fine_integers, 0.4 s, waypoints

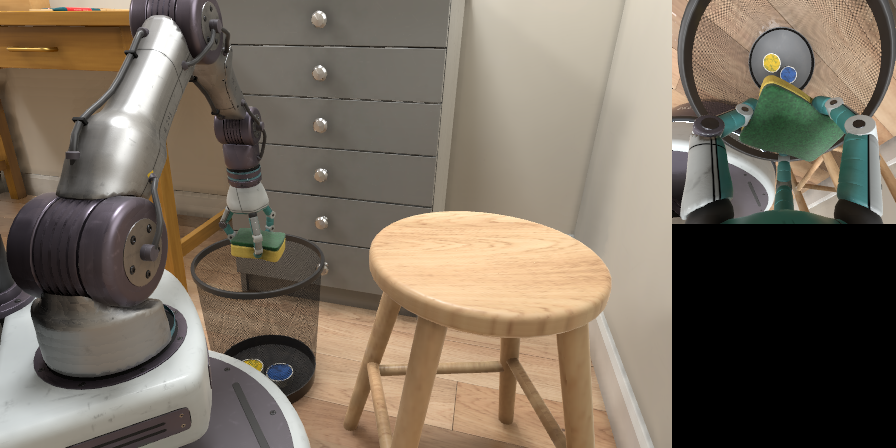R 314 333 333, 7 8 -99, 82 -58 1, 58, tips 0 -33 124, 33 19 124, -31 18 124. Camera 75 -459 719, 43 81 -39, 88 -47 0
31431,33274,33285,-27469,-14235,-1505,5778,0,-3312,12351,3265,1885,12361,-3113,1797,12354

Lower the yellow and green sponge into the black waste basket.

31024,33728,23143,-27217,-14713,-1488,4240,0,-2879,12222,2722,1602,12326,-2616,1541,12263
